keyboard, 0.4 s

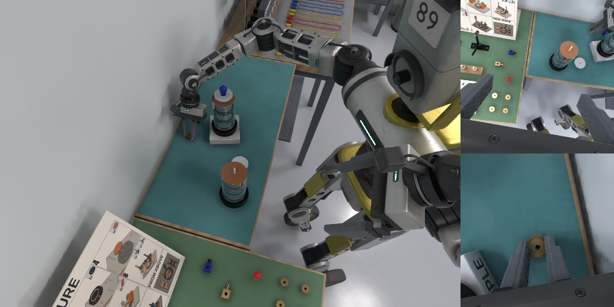R -156 848 637, -10 93 -36, -96 0 28, 20. L 181 442 199, -56 80 21, 35 0 94, 110. Base. Camera 867, 0 84 54, 100 1 0

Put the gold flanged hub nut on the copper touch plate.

R> a5 r34 s24 q2 x11
